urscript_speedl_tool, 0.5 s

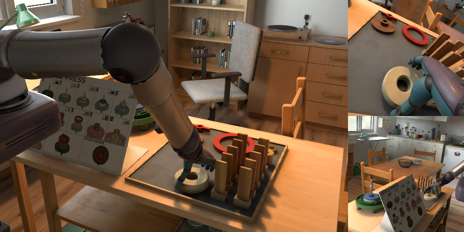R 62 612 906, -15 98 15, 64 -2 77, 96, tips 15 -20 118, 21 114 119, 4 115 121, -12 114 117, -28 111 97. Base. Camera 651, 0 41 91, 100 -1 0

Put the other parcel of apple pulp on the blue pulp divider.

speedl(in_tool([-0.001, -0.001, 0.006, 0.00, 0.00, 0.00]), a=5)
rq_move(0)
set_thumb([0.000, 0.012, 0.004])
set_index([0.000, -0.010, 0.005])
set_middle([0.000, -0.009, 0.004])
set_ring([0.000, -0.004, 0.003])
set_little([0.000, -0.004, 0.003])
set_base([0.000, 0.000, 0.000])
